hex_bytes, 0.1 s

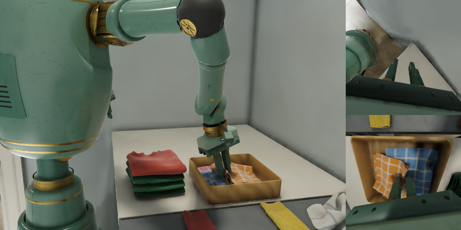R 151 369 840, 24 97 6, -85 24 -47, 13. L -288 335 1318, 14 95 27, 69 -29 66, 30. Base. Camera 1222, 0 24 97, 100 -1 0

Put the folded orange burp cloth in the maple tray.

7FE7FC7FA800800800CF6800800800800800800BAB800800800
